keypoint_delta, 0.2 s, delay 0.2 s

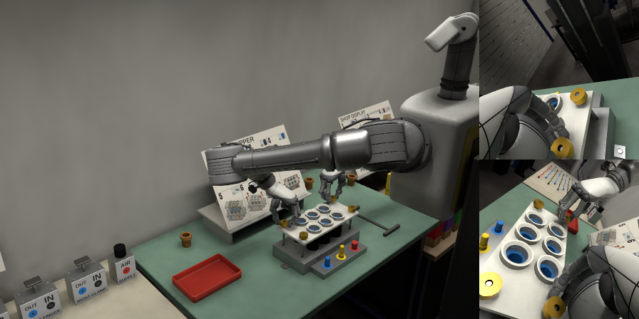R 345 868 1521, 2 100 0, -89 2 -46, 22, tips 15 30 134, 26 68 136, 7 68 135, -11 46 61. L 148 868 1351, 0 100 1, -99 0 13, 22, tips 15 -31 134, 26 -69 135, 6 -70 135, -11 -46 60. Base. Camera 1016, 0 42 91, 100 1 0

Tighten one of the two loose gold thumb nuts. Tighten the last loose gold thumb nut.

R503500499483500472508499530t502519494i498490497m500493497r500500500 L503500502526499515474500482t501482495i499508498m500506497r500499500 B500500500
